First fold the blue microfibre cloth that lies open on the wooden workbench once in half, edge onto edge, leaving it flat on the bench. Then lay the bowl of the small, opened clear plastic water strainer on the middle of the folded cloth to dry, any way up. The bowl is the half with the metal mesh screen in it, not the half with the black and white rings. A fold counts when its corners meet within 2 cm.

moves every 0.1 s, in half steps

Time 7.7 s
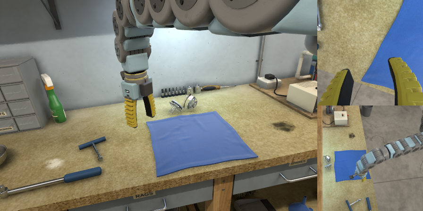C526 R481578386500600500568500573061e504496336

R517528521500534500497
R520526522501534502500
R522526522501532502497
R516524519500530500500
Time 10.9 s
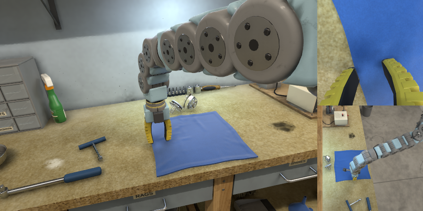C526 R492606397500600500598500519045e513518350

hold
hold
R504506500
R506512500
R504514500
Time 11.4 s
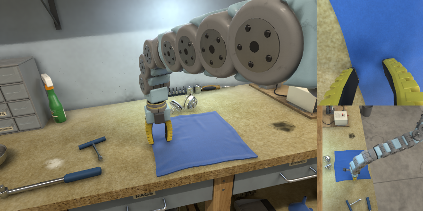C526 R492607397500600500598500519044e514518350

R499510503
R499508503
R500506500
R499504498
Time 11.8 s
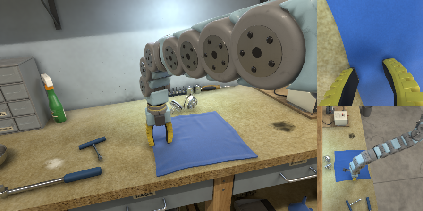C526 R493609398500600500598500519044e515520350

R499504498
hold
hold
R502504499500500500494
R506504500500500500490
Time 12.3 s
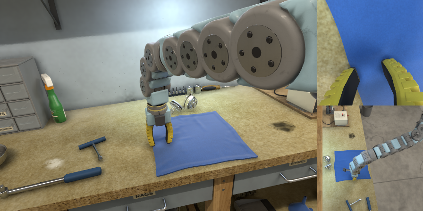C526 R493609398500600500598500519035e515520350

hold
R504504500500500500494
R506504500
R506502500500500500494
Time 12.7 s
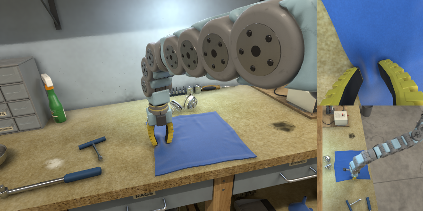C526 R494609398500600500598500519026e515520350

R507502501
R505502502500500500494
R507502501
R507502501500500500495
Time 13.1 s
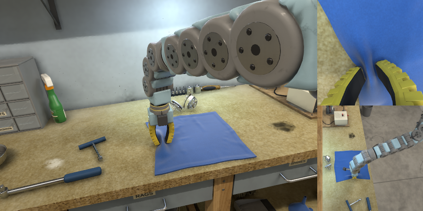C526 R495609398500600500598500519021e515520350

R507502501
R505500502500500500494
R505502502
R505502502502500499495
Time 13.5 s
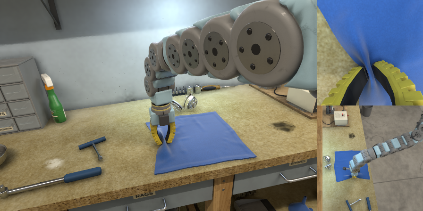C526 R496609398500600500598500519013e516520351

R505502502
R503500501500500500497
R505500502
R505500502
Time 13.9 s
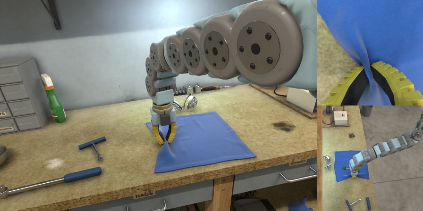C526 R497609399500600500598500518005e516520351

hold
hold
hold
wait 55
R500490500
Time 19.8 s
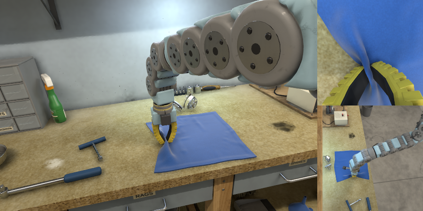C526 R497609399500600500598500518005e517520351

R500480500499500503500
R503470501500500504500
R507464501500502504500
R506464498498500505500
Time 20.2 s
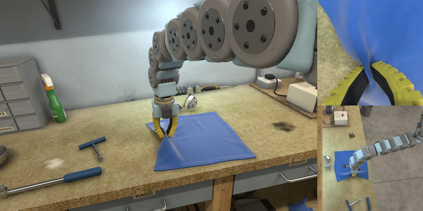C526 R498602399496600500598504518005e517513350

R508462499498500505500
R512462502498500505500e513458506
R513464501496500506500
R516466502497500508500
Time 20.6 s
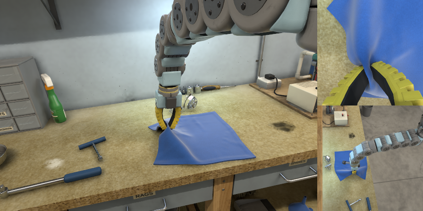C526 R501594399491600499598509518005e520504351

R515470500497500508500
R513474501498500505500
R513480501498500505500
hold
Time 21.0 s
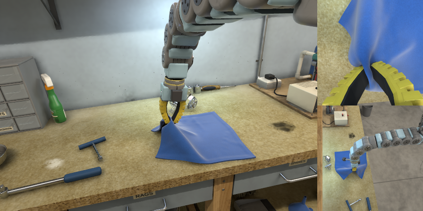C526 R504589399486599498597514518005e524498351

R501496502
hold
hold
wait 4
R500502500499500507500
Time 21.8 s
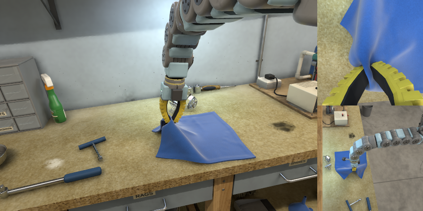C526 R503588399486599497597514518005e524498352

R500506500499500513500
R503506501498500516500
R501508502497500519500
R505512502494500524500
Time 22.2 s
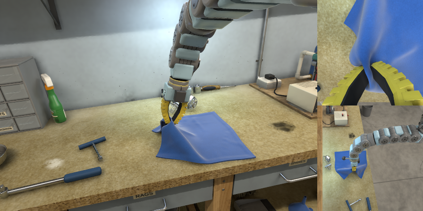C526 R503590400475597496595525518005e530497355

R506512500495500526500
R507510501495500526500
R504512500494500528500
R510512504495500530500
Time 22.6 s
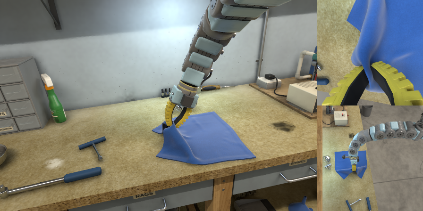C526 R504593399457590492588544516005e541499361

R511512506495500530500
R513514506495500530500
R517516504495500530500
R523514504495500530500
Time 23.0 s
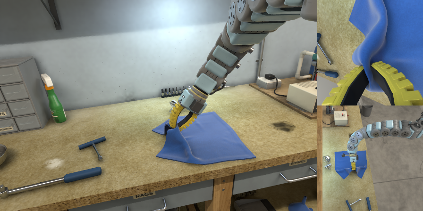C526 R507596400438578488577563514005e552508365

R531516507495500530500
R542518507494500528500
R547518509493500526500
R547516509495500526500
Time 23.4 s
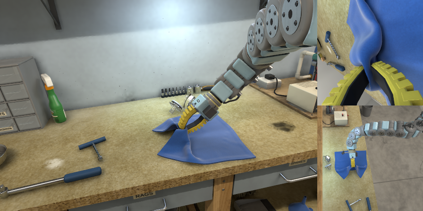C526 R514599402426565486564576512005e565522367

R549516509496500523500
R544514508497502519500
R537510507496500517500
R519504503498500512500
